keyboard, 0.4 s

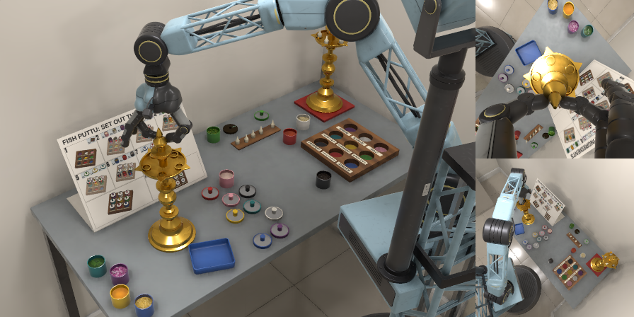R -195 933 1236, 0 100 -3, -97 1 24, 16, tips 0 -22 157, 30 94 177, 0 17 158, -30 95 176. Base. Camera 1284, 0 63 78, 100 0 0

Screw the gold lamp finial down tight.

> a1 f1 s1 x15 thumb 0 -5 2 middle 0 5 1
